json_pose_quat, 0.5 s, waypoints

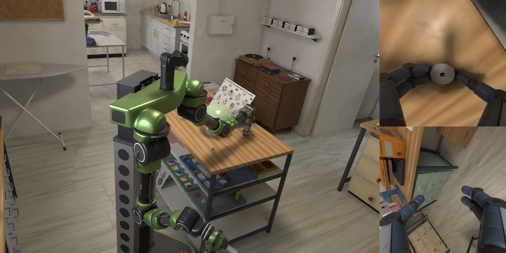R 503 -363 105, 61 -12 -78, -79 0 -62, 72, tips 0 -45 145, 12 44 147, -12 44 147. L 296 909 3, 0 0 -100, 7 100 0, 48, tips 0 33 130, 12 -31 131, -12 -31 131. Base. Camera 578 -1159 1093, -30 83 -47, 92 38 9
{"right": {"position": [0.503, -0.363, 0.105], "rotation": [0.189, -0.654, 0.680, -0.273], "gripper": 0.072, "thumb": [0.000, -0.045, 0.145], "index": [0.012, 0.044, 0.147], "middle": [-0.012, 0.044, 0.147]}, "left": {"position": [0.296, 0.909, 0.003], "rotation": [0.001, 0.033, 0.999, -0.002], "gripper": 0.048, "thumb": [0.000, 0.033, 0.130], "index": [0.012, -0.031, 0.131], "middle": [-0.012, -0.031, 0.131]}, "base": [0.000, 0.000, 0.000]}

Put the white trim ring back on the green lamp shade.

{"right": {"rotation": [0.190, -0.654, 0.680, -0.273]}, "left": {"position": [0.296, 0.908, -0.001], "gripper": 0.038, "thumb": [0.000, 0.029, 0.130], "index": [0.012, -0.027, 0.131], "middle": [-0.012, -0.027, 0.131]}}
